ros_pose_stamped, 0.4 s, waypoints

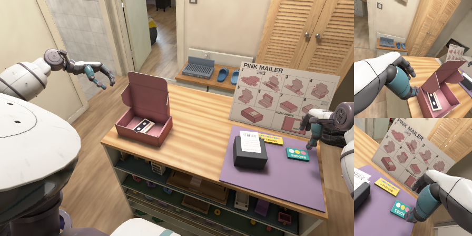R 777 -526 1025, 2 1 -100, 99 15 3, 77, tips 22 10 153, 30 107 155, 6 107 154. L 743 394 1085, -17 -77 -61, -98 15 9, 34, tips 21 -31 153, 30 -85 155, 6 -85 154. Base. Camera 78 -266 1649, 67 29 -68, 38 -93 -3
right_pose: {position: {x: 0.7771, y: -0.5256, z: 1.0253}, orientation: {x: 0.651, y: 0.759, z: 0.013, w: 0.004}}
right_gripper: {position: 0.0770}
right_thumb: {thumb_x: 0.0216, thumb_y: 0.0096, thumb_z: 0.1532}
right_index: {index_x: 0.0296, index_y: 0.1066, index_z: 0.1547}
right_middle: {middle_x: 0.0062, middle_y: 0.1074, middle_z: 0.1542}
left_pose: {position: {x: 0.7427, y: 0.3939, z: 1.0845}, orientation: {x: 0.600, y: -0.668, z: 0.256, w: 0.358}}
left_gripper: {position: 0.0339}
left_thumb: {thumb_x: 0.0215, thumb_y: -0.0309, thumb_z: 0.1531}
left_index: {index_x: 0.0300, index_y: -0.0850, index_z: 0.1547}
left_middle: {middle_x: 0.0057, middle_y: -0.0853, middle_z: 0.1543}
base: {forward: 0.0000, left: 0.0000, turn_left: 0.000}

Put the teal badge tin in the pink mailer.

right_pose: {position: {x: 0.7735, y: -0.5270, z: 0.9175}, orientation: {x: 0.654, y: 0.756, z: 0.010, w: 0.005}}
right_gripper: {position: 0.0763}
right_thumb: {thumb_x: 0.0216, thumb_y: 0.0093, thumb_z: 0.1532}
right_index: {index_x: 0.0297, index_y: 0.1063, index_z: 0.1547}
right_middle: {middle_x: 0.0062, middle_y: 0.1081, middle_z: 0.1542}
left_pose: {position: {x: 0.7427, y: 0.3940, z: 1.0844}, orientation: {x: 0.600, y: -0.668, z: 0.256, w: 0.359}}
left_gripper: {position: 0.0335}
left_thumb: {thumb_x: 0.0213, thumb_y: -0.0308, thumb_z: 0.1538}
left_index: {index_x: 0.0297, index_y: -0.0850, index_z: 0.1551}
left_middle: {middle_x: 0.0062, middle_y: -0.0855, middle_z: 0.1541}
